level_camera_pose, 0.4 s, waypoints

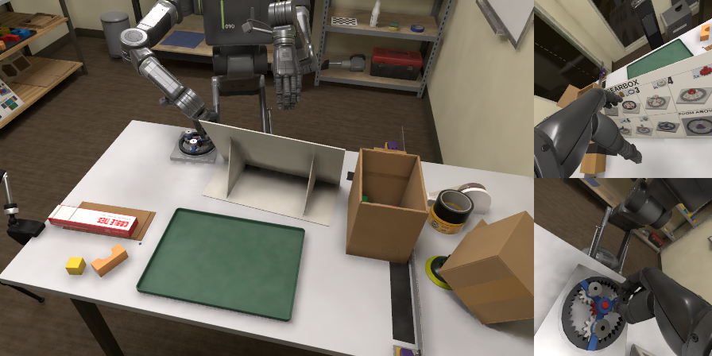R -211 810 1121, 0 100 1, 29 -1 96, 12, tips 17 35 124, 22 61 125, 3 63 125, -13 58 122, -28 60 109. L 49 566 979, 0 100 0, -11 0 99, 96, tips 15 12 123, 21 -106 124, 4 -106 125, -13 -107 122, -28 -104 102. Base. Camera 871, 1 67 74, 100 -2 0
R447703530500600501529499596012t500500500i500500500m500500500r500500500l500500500 L512642495500600500489500599096t500500500i500500500m500500500r500500500l500500500 B500500500

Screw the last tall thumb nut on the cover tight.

R448702531500600501533499594000t503532486i498481493m501488496r500498500l500498500
